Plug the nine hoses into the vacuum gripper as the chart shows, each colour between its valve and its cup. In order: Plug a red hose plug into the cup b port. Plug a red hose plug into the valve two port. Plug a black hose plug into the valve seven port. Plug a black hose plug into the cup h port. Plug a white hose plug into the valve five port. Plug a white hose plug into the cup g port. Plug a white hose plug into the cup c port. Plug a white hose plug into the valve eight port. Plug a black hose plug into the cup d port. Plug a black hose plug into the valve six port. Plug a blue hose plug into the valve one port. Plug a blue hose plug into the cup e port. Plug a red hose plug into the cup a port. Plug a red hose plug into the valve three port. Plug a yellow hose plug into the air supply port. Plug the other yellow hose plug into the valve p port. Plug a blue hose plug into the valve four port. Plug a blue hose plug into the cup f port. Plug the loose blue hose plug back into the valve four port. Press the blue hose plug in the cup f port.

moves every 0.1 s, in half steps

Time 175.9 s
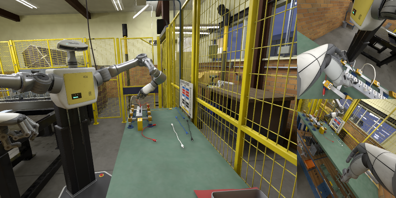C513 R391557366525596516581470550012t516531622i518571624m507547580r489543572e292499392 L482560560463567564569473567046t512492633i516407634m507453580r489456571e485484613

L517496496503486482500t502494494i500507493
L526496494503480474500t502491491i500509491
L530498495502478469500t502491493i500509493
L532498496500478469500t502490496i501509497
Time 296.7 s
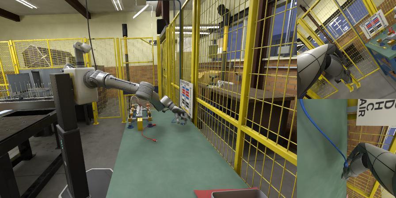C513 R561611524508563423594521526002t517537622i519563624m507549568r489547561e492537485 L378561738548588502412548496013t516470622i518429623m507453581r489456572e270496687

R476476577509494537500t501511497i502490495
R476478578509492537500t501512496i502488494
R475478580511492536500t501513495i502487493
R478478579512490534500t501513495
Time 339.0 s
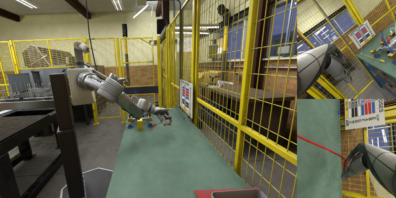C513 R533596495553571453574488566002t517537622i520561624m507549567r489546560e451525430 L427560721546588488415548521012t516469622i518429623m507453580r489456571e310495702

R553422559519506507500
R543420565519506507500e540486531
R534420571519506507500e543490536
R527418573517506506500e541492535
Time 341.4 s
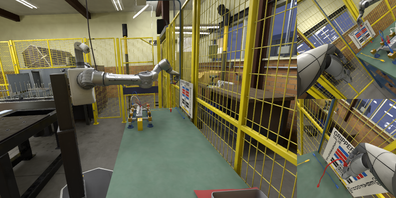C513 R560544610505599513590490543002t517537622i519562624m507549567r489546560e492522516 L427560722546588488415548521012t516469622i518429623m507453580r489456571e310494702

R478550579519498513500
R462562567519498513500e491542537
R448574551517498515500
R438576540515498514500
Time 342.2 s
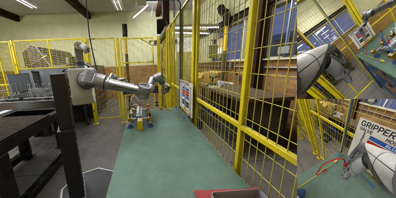C513 R535572634484593534589499545002t517537622i519562625m507549567r489546560e487543523 L427560722546588488415548521012t516469622i518429623m507453580r489456571e310494702

R413550540513494516500e484546513
R413544542513494516500
R411542543511494515500
R411538543509494515500
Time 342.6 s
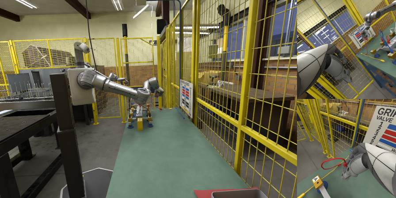C513 R516581643473588540587505549002t517537622i519562625m507549567r489546560e483553525 L427560722546588488415548521012t516469622i518429623m507453580r489456571e310494702

R410534547509494513500
R410530547508496510500
R413532548506498508500
R425538545502498507500e472530536
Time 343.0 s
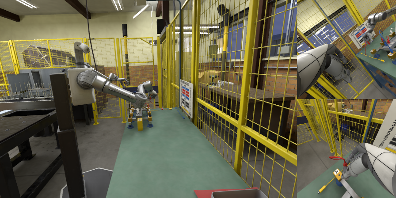C513 R498588654466584543585509551002t517537622i519562625m507549567r489546560e477563531 L427560722546588488415548521012t516469622i518429623m507453580r489456571e310494702

R451544529e477524525
R479546509e483522510
R495532497502500500500
R499510496
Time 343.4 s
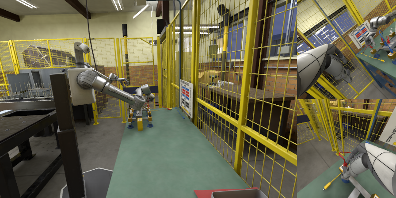C513 R494596657464583543585509552002t517537622i519562625m507549567r489546560e473567534 L427560722546588488415548521012t516469622i518429623m507453580r489456571e310495702

hold
hold
hold
hold
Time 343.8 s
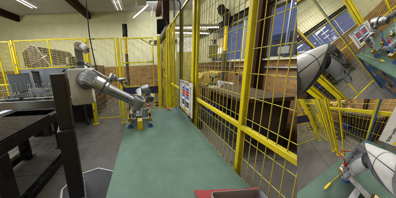C513 R494596657465583543585509552002t517537622i519562625m507549567r489546560e473568534 L427560722546588488415548521012t516469622i518429623m507453580r489456571e310494702

R501496496
R503496497
hold
hold
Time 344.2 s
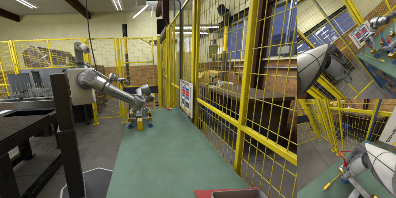C513 R494596657465583543585509552002t517537622i519562625m507549567r489546560e473567534 L427560722546588488415548521012t516469622i518429623m507453580r489456571e310494702

hold
hold
hold
hold
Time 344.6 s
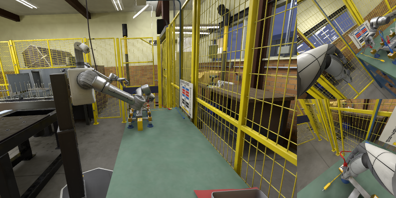C513 R494596657465583543585509552002t517537622i519562625m507549567r489546560e473567534 L427560722546588488415548521012t516469622i518429623m507453580r489456571e310494702

hold
hold
hold
hold
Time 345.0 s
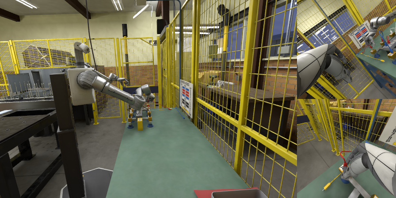C513 R494596657465583543585509552002t517537622i519562625m507549567r489546560e473567534 L427560722546588488415548521012t516469622i518429623m507453580r489456571e310494702

hold
hold
hold
hold
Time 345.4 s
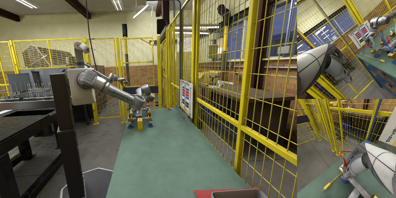C513 R494596657465583543585509552002t517537622i519562625m507549567r489546560e473567534 L427560722546588488415548521012t516469622i518429623m507453580r489456571e310494702

hold
hold
hold
hold
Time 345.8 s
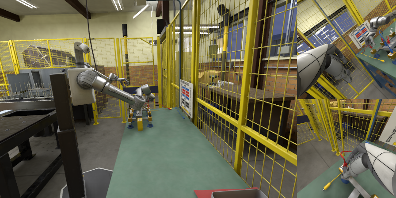C513 R494596657465583543585509552002t517537622i519562625m507549567r489546560e473567534 L427560722546588488415548521012t516469622i518429623m507453580r489456571e310494702

hold
hold
hold
hold
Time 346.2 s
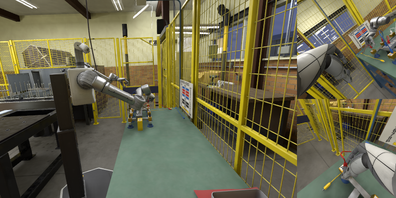C513 R494596657465583543585509552002t517537622i519562625m507549567r489546560e473567534 L427560722546588488415548521012t516469622i518429623m507453580r489456571e310494702

hold
hold
hold
hold
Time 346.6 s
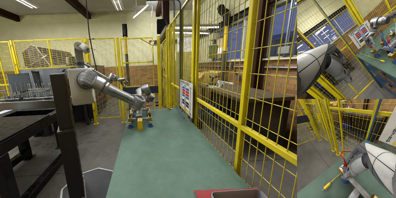C513 R494596657465583543585509552002t517537622i519562625m507549567r489546560e473567534 L427560722546588488415548521012t516469622i518429623m507453580r489456571e310494702

hold
hold
hold
hold
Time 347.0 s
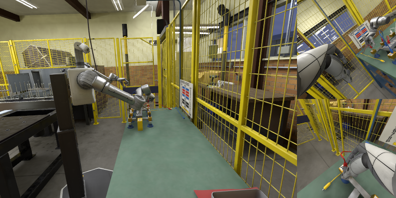C513 R494596657465583543585509552002t517537622i519562625m507549567r489546560e473567534 L427560722546588488415548521012t516469622i518429623m507453580r489456571e310494702

hold
hold
hold
R499500496507494498500
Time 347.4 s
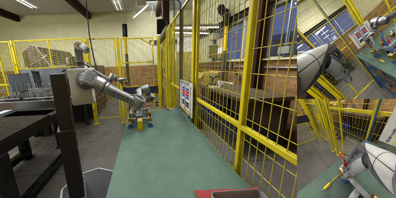C513 R494596657464583543585509552002t517537622i519562625m507549567r489546560e473567534 L427560722546588488415548521012t516469622i518429623m507453580r489456571e310494702

R500504494511486497500
R498506493516482496500
R498506493516484496500
R499508496509490498500
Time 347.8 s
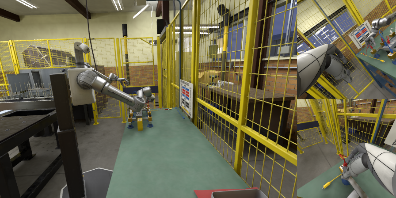C513 R494598656462580547578501562002t517537622i519562625m507549567r489546560e473569530 L427560722546588488415548521012t516469622i518429623m507453580r489456571e310494702

R499510496
R499510498
R499510498
R499508498
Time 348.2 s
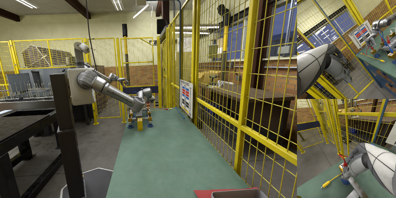C513 R494600656461579547578501563001t517537622i519562625m507549567r489546560e473570529 L427560722546588488415548521012t516469622i518429623m507453580r489456571e310494702

R497506497
R499504498
hold
R499502498
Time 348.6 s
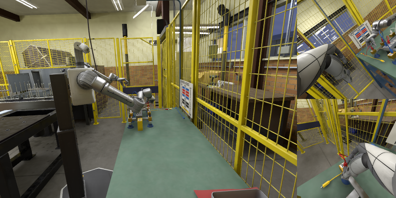C513 R494600656461579547578501563001t518538622i519562625m507549567r489546560e472571530 L427560722546588488415548521012t516469622i518429623m507453580r489456571e310494702

hold
Rt504516493i503484491
R499504498t504521491i504480488
R499508498t504522490i504479487
R499510496
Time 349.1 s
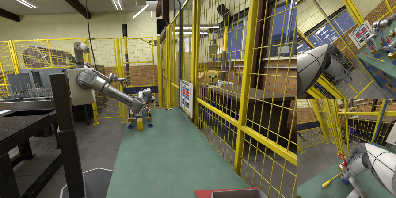C513 R494601656461579547578501563001t518538622i520561624m507549567r489546560e472571530 L426560722546588488415548521012t516469622i518429623m507453580r489456571e310495702

R499512498
R499514498i503479488
R499514498
R499514498
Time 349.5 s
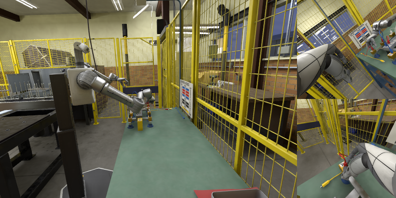C513 R494602656461579547578501563001t518538621i519561624m507549567r489546560e472571530 L426560722546588488415548521012t516469622i518429623m507453580r489456571e310495702

hold
hold
hold
R499502496t502511496i502489495
R499500496t500499500i500499500
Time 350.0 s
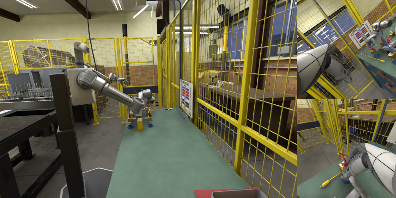C513 R494602656461579547578501563001t518537622i519561624m507549567r489546560e472572530 L426560722546588488415548521012t516469622i518429623m507453580r489456571e310495702

R499498498i500501500
R500496494
R505480487t500499500i500501500
R516462477t500500499
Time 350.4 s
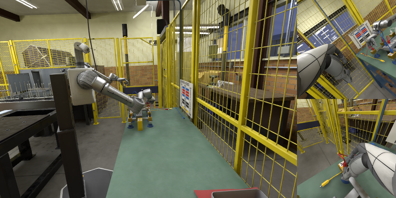C513 R494601655461579547578501563004t517536622i519563624m507549567r489546560e472571529 L427560722546588488415548521012t516469622i518429623m507453580r489456571e310495702

R520436470t499496500i499503499m500500501r500500501
R521418466502500499500t499493500i499509499m500499506r500498505e532458473
R517404465t498490501i498511500r500497507e534450473
R513398466500502498500t498489501i499511500m500500506r500498507e531450477
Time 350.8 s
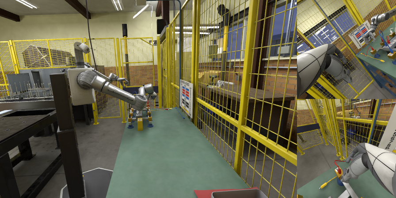C513 R499586649462579548578499562015t516529622i518572624m507548572r489544565e478564523 L427560722546588488415548521012t516469622i518429623m507453580r489456571e310494702

R508396461501502496500t498488502i499510500m499500506r500499506e527454474
R508402453502502492500t498489505i499511502m499500506e524458463
R512418431505504489500t497488508i499510506m500499504e519470443
R515436409506504485500t498490509i500509509r500500501
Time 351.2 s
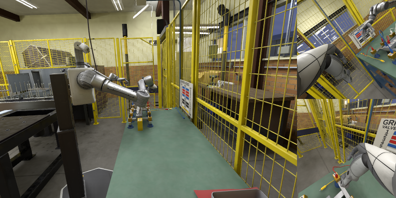C513 R501566640468580550580494560037t513514628i516586627m507547579r489543571e483556514 L427560722546588488415548521012t516469622i518429623m507453580r489456571e310494702

R518456395506504483500t498492506i500505507m500500501
R519472391507504481500t499497503i500504504
R520486390507504479500t500499500
R520494390505502479500t501503497i500499498
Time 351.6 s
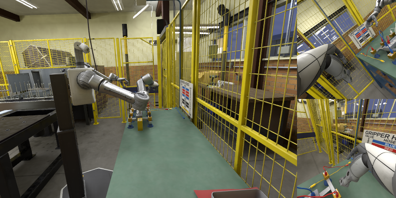C513 R506559618482581556580479556047t511507634i516593634m507547580r489543571e482556492 L427560722546588488415548521012t516469622i518429623m507453580r489456571e310494702

R520498390504500478500t502508492i500494494
R520500388504500478500t503511489i500492491
R523502386504500478500t503511492i501491492e460484391
R522502388502498478500t502510496i501491496
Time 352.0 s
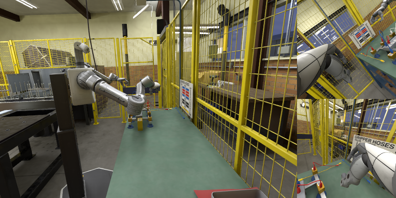C513 R511559595495581558576465555030t514519623i516583625m507547580r489543571e474555469 L427560722546588488415548521012t516469622i518429623m507453580r489456571e310494702

R522500388500496477500t501507499i501490499
R522500390499494479500i501495500
R523502392497494479500t500502500i500495500
R524502390495492478500t500503500i500496500
